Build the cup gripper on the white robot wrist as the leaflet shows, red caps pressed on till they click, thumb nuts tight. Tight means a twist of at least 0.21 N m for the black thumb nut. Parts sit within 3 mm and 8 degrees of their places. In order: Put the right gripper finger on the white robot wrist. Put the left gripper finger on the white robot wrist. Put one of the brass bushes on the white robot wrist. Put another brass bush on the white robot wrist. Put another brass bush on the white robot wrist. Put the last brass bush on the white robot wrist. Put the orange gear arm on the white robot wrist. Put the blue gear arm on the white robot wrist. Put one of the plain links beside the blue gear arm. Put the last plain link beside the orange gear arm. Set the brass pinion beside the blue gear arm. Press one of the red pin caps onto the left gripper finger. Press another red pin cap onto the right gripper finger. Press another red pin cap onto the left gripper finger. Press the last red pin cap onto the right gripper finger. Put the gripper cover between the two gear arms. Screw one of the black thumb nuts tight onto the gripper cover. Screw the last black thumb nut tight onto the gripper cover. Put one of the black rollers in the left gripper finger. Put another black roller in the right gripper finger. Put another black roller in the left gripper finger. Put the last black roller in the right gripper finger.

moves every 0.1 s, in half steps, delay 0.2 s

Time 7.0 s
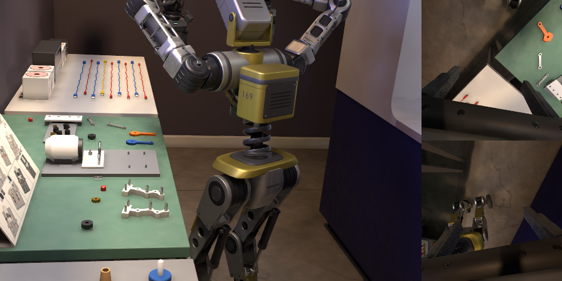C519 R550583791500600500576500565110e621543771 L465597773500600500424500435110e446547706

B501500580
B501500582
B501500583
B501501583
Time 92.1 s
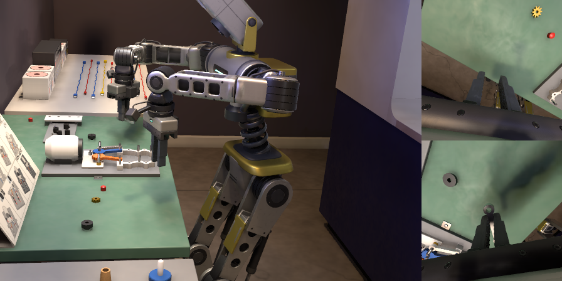C519 R434644703500600501559500581009e442598774 L474632581500600500452500588026e544576562

hold
R500500500
hold
hold
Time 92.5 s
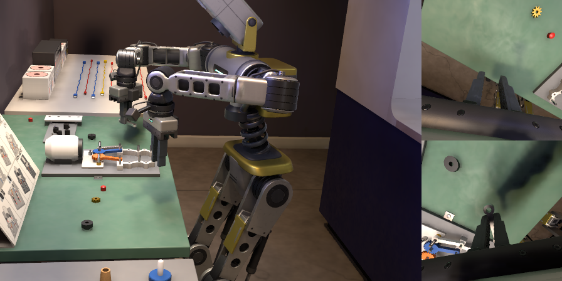C519 R437644697500600500561500579009e440599768 L474632581500600500452500588026e544576562

B502500507
B506500521
B510500535
L501502496 B513501547
R500500498 B516501557
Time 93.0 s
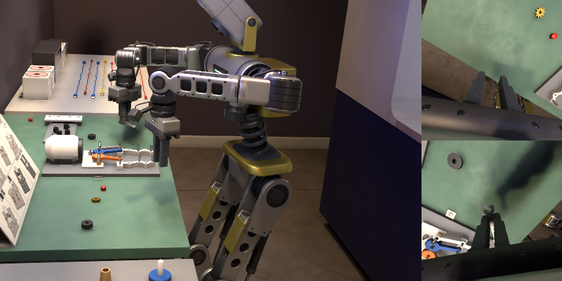C519 R436644694500600500559500581009e437599765 L476632579500600500450500586026e546576562

R501500496 B518501565
L500500500 B519501570
B519501571
B518501569
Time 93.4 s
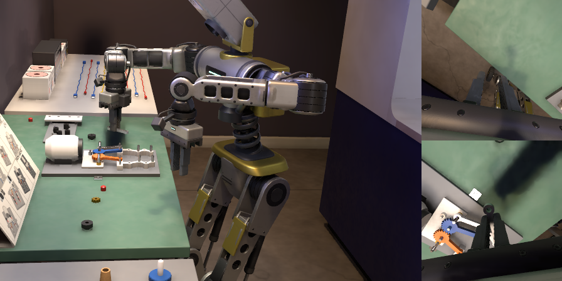C519 R431644673500600500544500590009e419599743 L490632567500600500436500576026e562576562

B517501564
B516501557
B513501546
R500500502 B509501534
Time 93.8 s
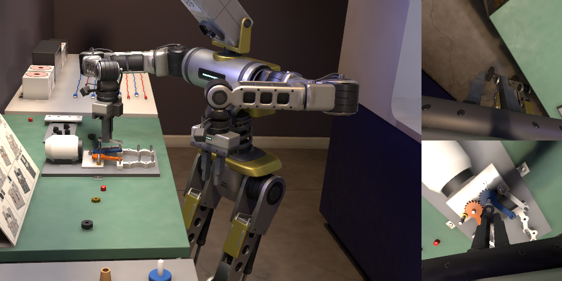C519 R430644646500600501524499597009e404599712 L511632556500600500421500561026e582576566

R500500502498500500500 B505500520
R500500502
L496500501
R500500502
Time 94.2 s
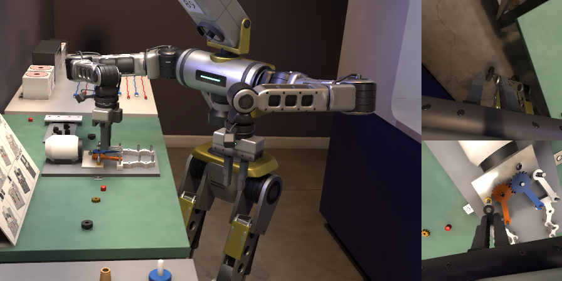C519 R431644632500600500513500599009e398599696 L522632551500600500415500552026e592576570

L500500500
hold
hold
R500512498
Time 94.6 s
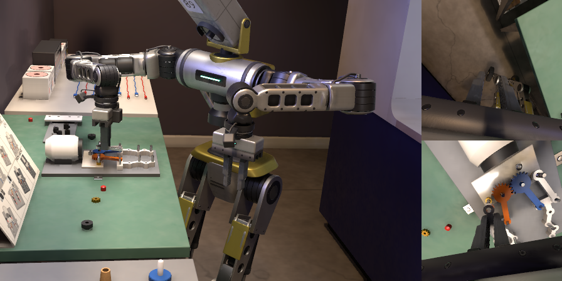C519 R431644633500600500513500599009e398599696 L521632552500600500415500552026e591576570

R501522496
R500520498
R500514500
R500510500
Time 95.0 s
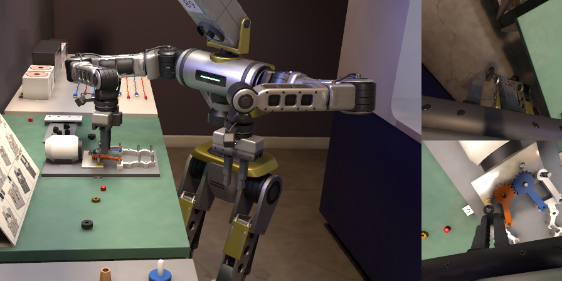C519 R431647632500600500513500599009e398600696 L521632552500600500415500552026e591576570

R500508500
hold
hold
hold
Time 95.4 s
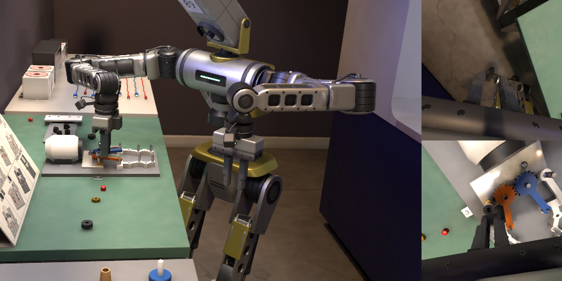C519 R431649632500600500513500599009e398601696 L521632552500600500415500552026e591576570

R500512500
R500522500
R500526500
R500522500
R500512500
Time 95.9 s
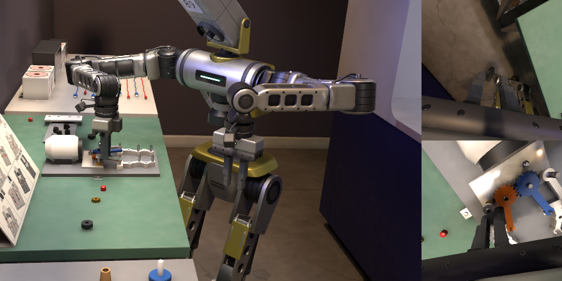C519 R431652632500600500513500599009e398602697 L521632552500600500415500552026e591576570

R500504500
hold
hold
R500500500500500500514
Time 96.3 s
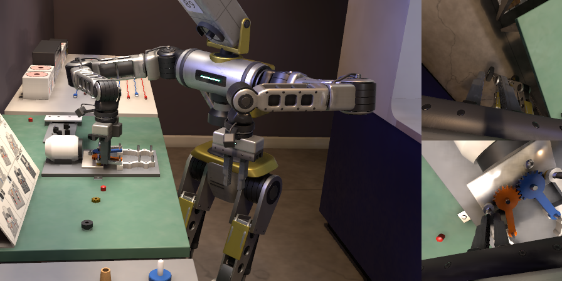C519 R431655632500600500513500599009e399604697 L521632552500600500415500552026e591576570

R500500500500500500509
hold
hold
R500498500
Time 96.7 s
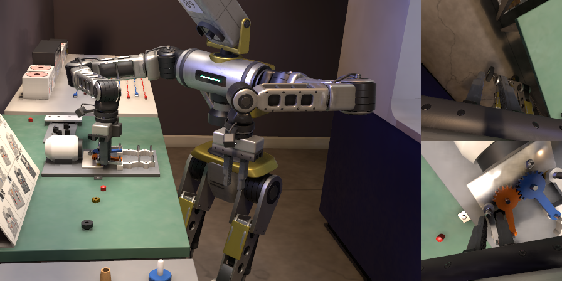C519 R431655632500600500513500599018e399604697 L521632552500600500415500552026e591576570

R500488500
R501478496
R501474482
R501476464
R501484437
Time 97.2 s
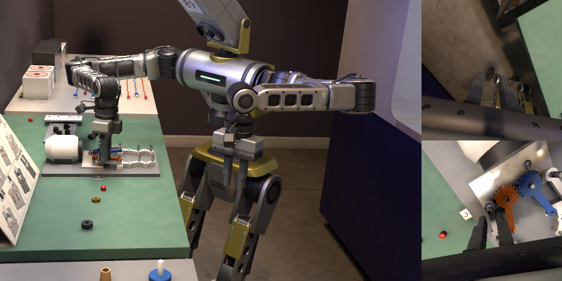C519 R431651632500600500513500599018e399603696 L521632552500600500415500552026e591576570

R503488415
R504492401
R503498393
R502500389
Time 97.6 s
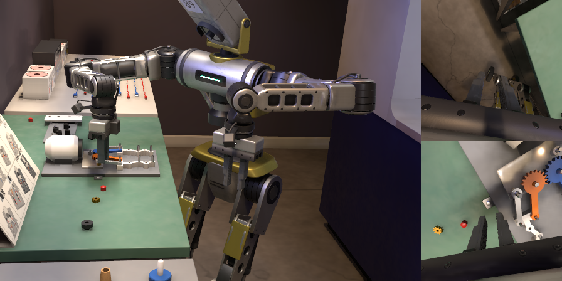C519 R432648616500600500513500599018e401601684 L521632552500600500415500552026e591576570

R503504391
R504514401498502500500
R502524413
R500536441
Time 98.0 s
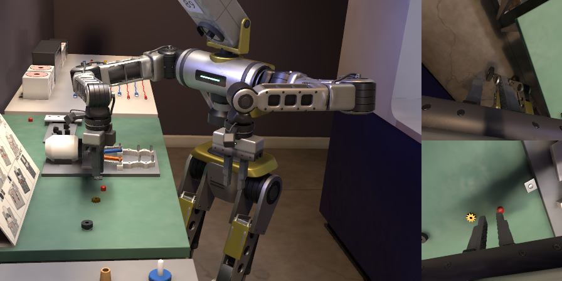C519 R433648592501600501513499599018e411600663 L521632551500600500415500552026e591576570

R499540469
R498526489
hold
R500502500500500502500
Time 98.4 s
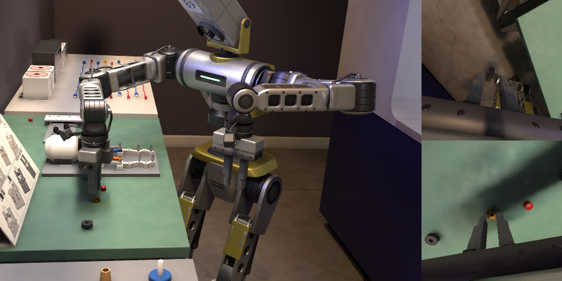C519 R433656581501600500514500599018e420602652 L521632552500600500415500552026e591576570

hold
R500500500500500500518
hold
hold
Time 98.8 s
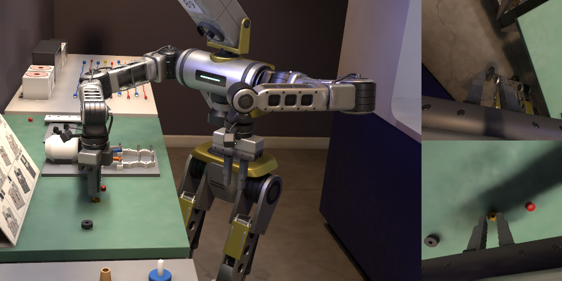C519 R433656581500600500514500599018e420602652 L521632552500600500415500552026e591576570

hold
R500502500
R500512502
R500522502
R500526502
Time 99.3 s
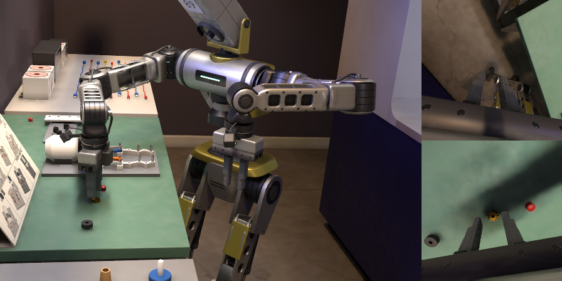C519 R433656581500600500514500599036e420602652 L521632552500600500415500552026e591576570

R500522500
R500514500
hold
hold
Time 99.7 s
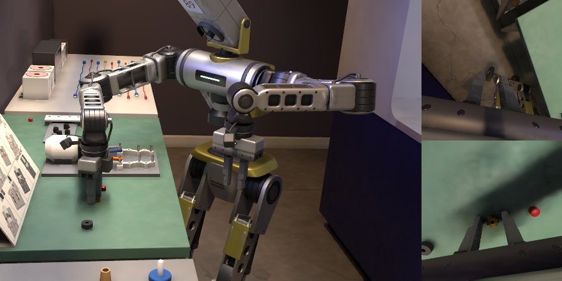C519 R433661582500600500514500599036e420604653 L521632552500600500415500552026e591576570

hold
R500500500500500500474
hold
hold
hold
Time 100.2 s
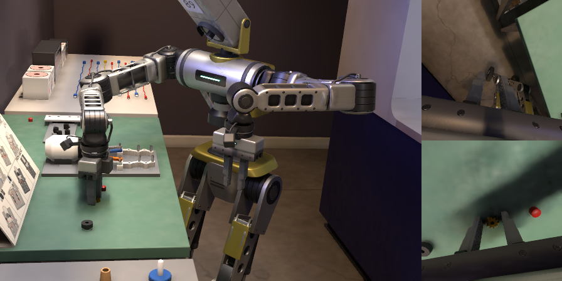C519 R433662582500600500514500599022e420605653 L521632552500600500415500552026e591576570

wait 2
R500494500
R500482500
R500468500
R500458500500498500500
R499442506500494500500
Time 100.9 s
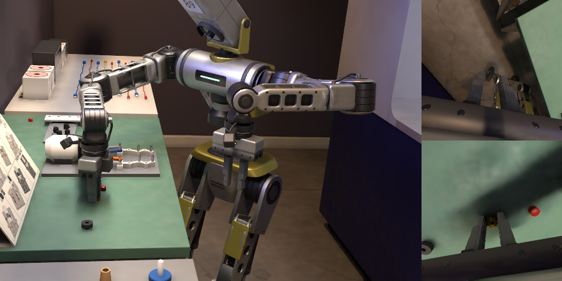C519 R433660582500600500514500599021e420604653 L521632552500600500415500552026e591576570

R495424517500492500500
R489420541500492500500
R483432570502490500500
R477452593502490498500
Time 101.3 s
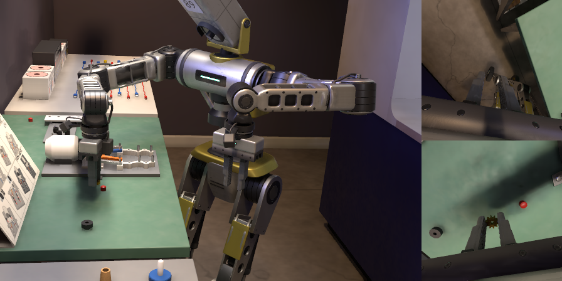C519 R432647583500600499510501599021e418598654 L521632551500600500415500552026e591576570

R473474607500490498500
R472490611500490500500
R473498613502490500500
R473502613504490499500
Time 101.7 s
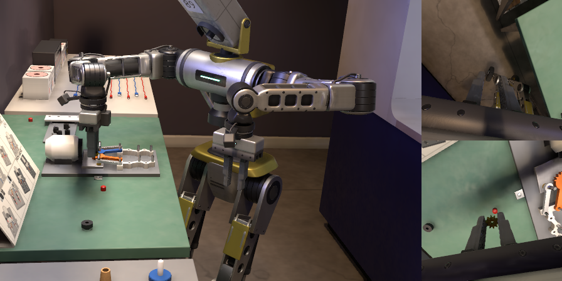C519 R428636602500600499503501600021e406594670 L521632552500600500415500552026e591576570

R471502613502490498500
R471506613502490498500
R473512613502490498500
R476530599502490500500
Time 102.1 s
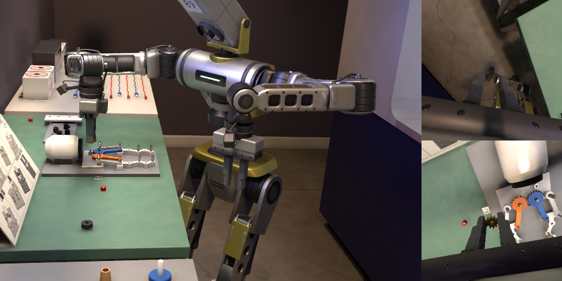C519 R421635627500600499495501600021e398595694 L521632551500600500415500552026e591576570

R480554578502490500500
R486564552500492498500
R493558525500494500500
R498542510
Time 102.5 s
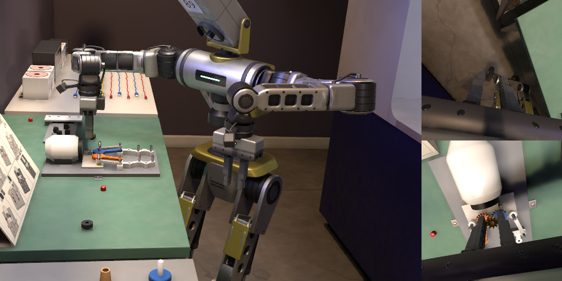C519 R416642648500600500487500599021e399597718 L521632552500600500415500552026e591576570

hold
R500504500
hold
hold
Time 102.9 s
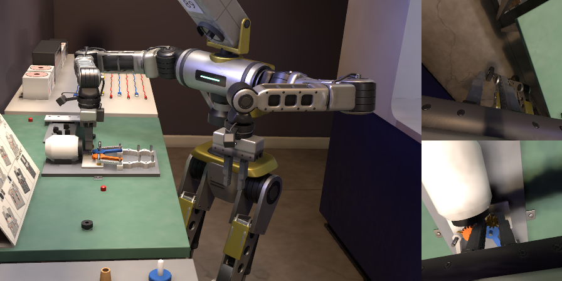C519 R415651652500600500484500599021e400599722 L521632551500600500415500552026e591576570

R500504500
R500508500
R500510498
R500512498
R500512500
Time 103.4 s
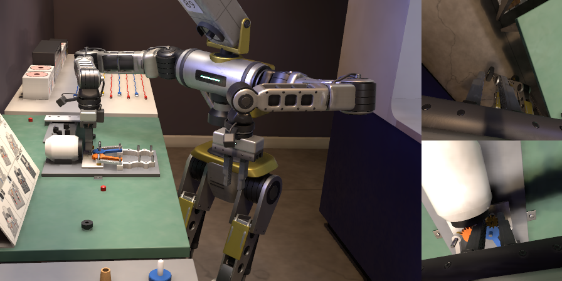C519 R415652652500600500484500599021e400599722 L521632552500600500415500552026e591576570

R500512500
R500512500
hold
hold
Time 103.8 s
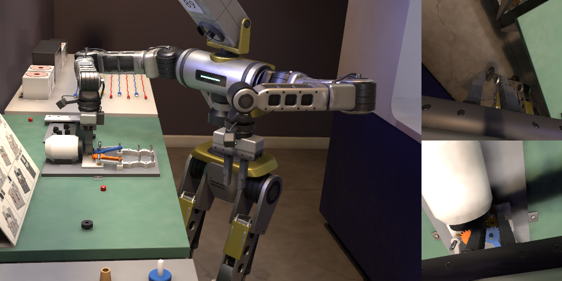C519 R415654652499600500484500599021e400600722 L522632552500600500415500552026e591576570

R502504500500500498515
R502502500500500498506
R500500500
hold
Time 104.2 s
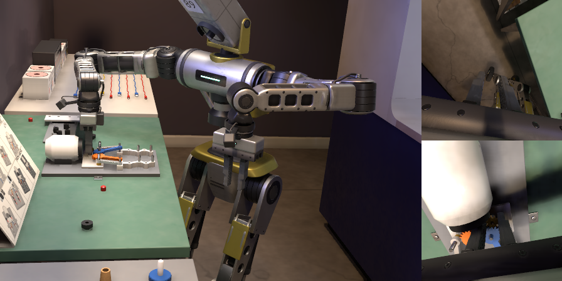C519 R415654652500600500484500599025e400600722 L521632552500600500415500552026e591576570

R500498500
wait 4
R498500500
hold
hold
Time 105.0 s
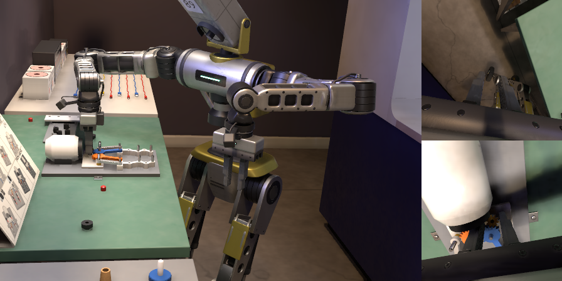C519 R415654652500600500484500599027e400600722 L521632552500600500415500552026e591576570

hold
R500500502500500500483
hold
hold
hold
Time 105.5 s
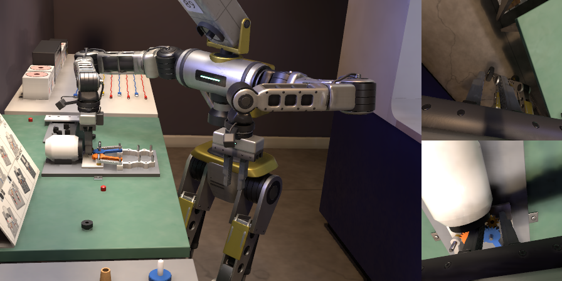C519 R415654652500600500484500599021e400600723 L521632552500600500415500552026e591576570

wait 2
R500500500499500506500
R498498500497500516500
R498496500496498522500
R498496500496496524500
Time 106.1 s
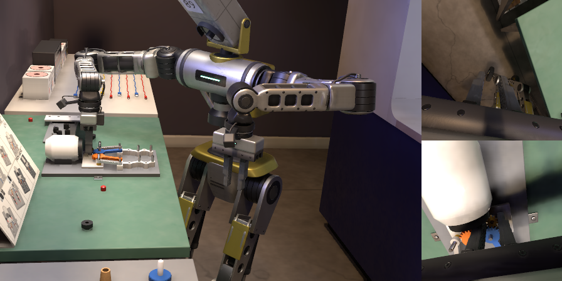C519 R415654652497600499484500599021e400600723 L521632552500600500415500552026e591576570

R498496500496496524500
R498496500496494524500
R500496500497494518500
hold
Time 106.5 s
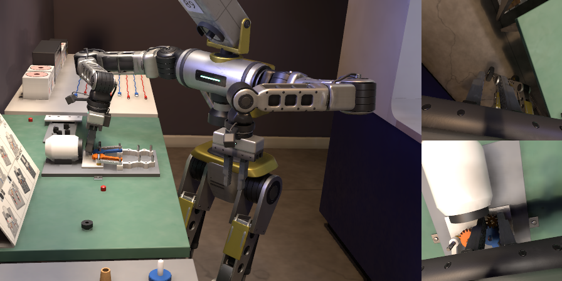C519 R414653652479598495481501598021e400600722 L521632552500600500415500552026e591576570

hold
hold
R500502500
R500504500
R500506500
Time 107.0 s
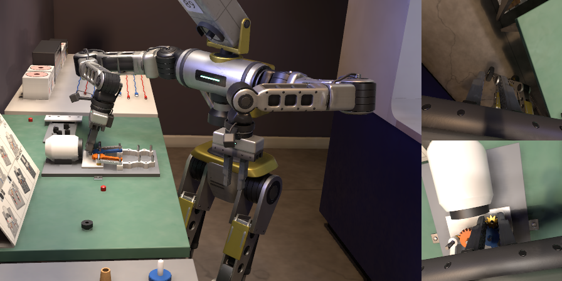C519 R414652652474596494479501598021e400600721 L521632552500600500415500552026e591576570

R500506500502500502500
hold
R498502500500500500500
hold
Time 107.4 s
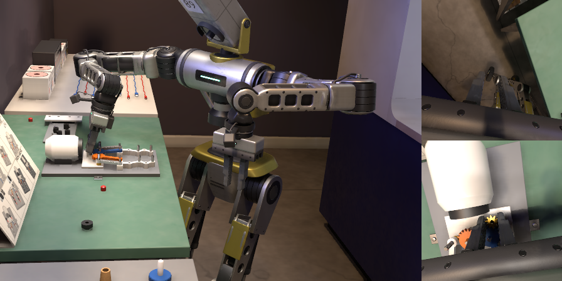C519 R415653652473596494479500598021e400601721 L521632552500600500415500552026e591576570

hold
R498502500
R500506500
hold
hold
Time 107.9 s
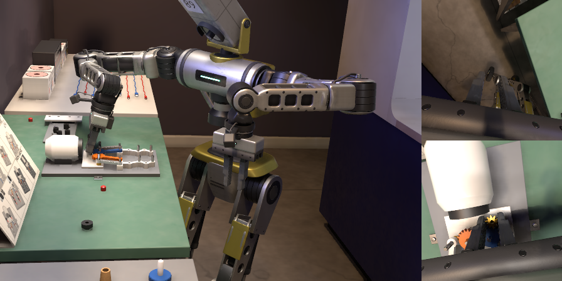C519 R415654652473596494479500598021e400601721 L521632552500600500415500552026e591576570

hold
R498500500500500500515
R498500500500500500506
hold
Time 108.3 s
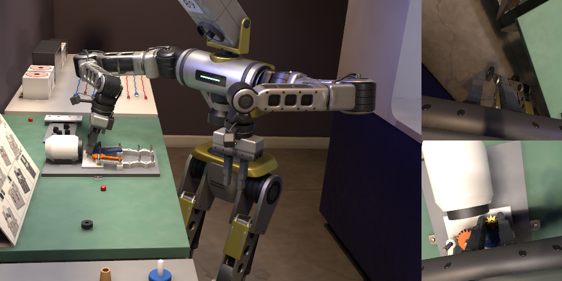C519 R415654652473596494479500598021e400601721 L521632552500600500415500552026e591576570

hold
R502498500
R502488500
R500478498500500498500
R506468491502500488500
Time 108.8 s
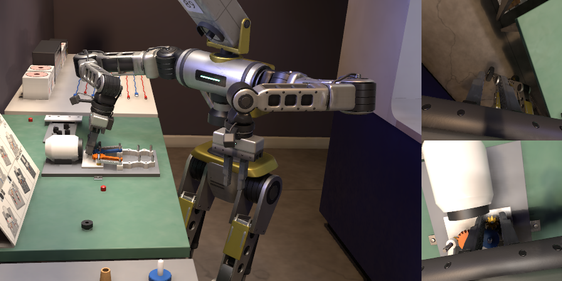C519 R415654652473596494479500598027e400601721 L521632552500600500415500552026e591576570

R514464480504500476500e496484479
R524466456507500473500e489488451
R531472430507500473500
R536480411504500478500
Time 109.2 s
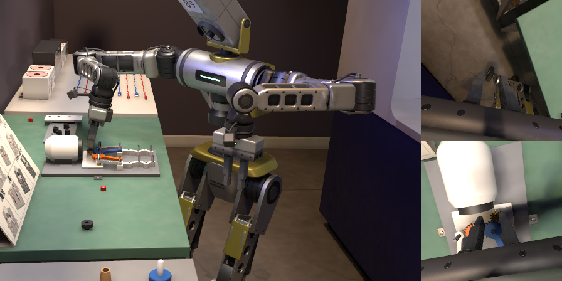C519 R416648650482598496479500598027e399599719 L521632552500600500415500552026e591576570

R540488402503500484500
R539496399501500492500
R537500397
R537506397
